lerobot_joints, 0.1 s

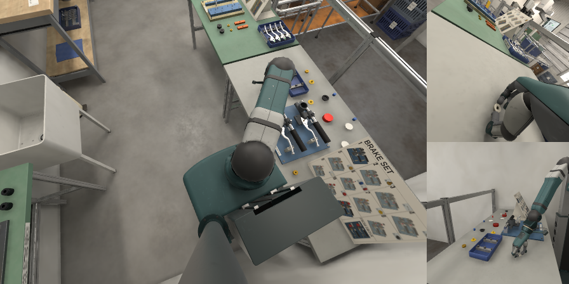R joints 46 85 61 -3 0, 543 -487 -3, 0 0 -100, 69 -72 0, 10, tips 17 29 106, 18 64 108, 6 44 74. Torso joints 852. Base. Head -25 68. Camera -8 149 928, 34 -16 -93, -42 -91 0
{"j1.pos": 46.4, "j2.pos": 85.0, "j3.pos": 60.6, "j4.pos": -2.6, "j5.pos": -0.1, "grip.pos": 10, "thumb_x.pos": 17.2, "thumb_y.pos": 29.1, "thumb_z.pos": 106.5, "index_x.pos": 17.5, "index_y.pos": 64.3, "index_z.pos": 108.1, "middle_x.pos": 5.9, "middle_y.pos": 43.6, "middle_z.pos": 74.0, "t1.pos": 851.9, "forward.pos": 0.0, "left.pos": 0.0, "turn_left.pos": 0.0, "pan.pos": -25.1, "tilt.pos": 68.1}

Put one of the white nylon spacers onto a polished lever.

{"j1.pos": 46.5, "j2.pos": 85.0, "j3.pos": 60.6, "j4.pos": -2.6, "j5.pos": -0.1, "grip.pos": 6, "thumb_x.pos": 18.2, "thumb_y.pos": 31.1, "thumb_z.pos": 106.5, "index_x.pos": 18.5, "index_y.pos": 59.3, "index_z.pos": 108.1, "middle_x.pos": 6.6, "middle_y.pos": 43.6, "middle_z.pos": 74.5, "t1.pos": 851.9, "forward.pos": -0.1, "left.pos": 0.0, "turn_left.pos": 0.0, "pan.pos": -25.1, "tilt.pos": 68.1}
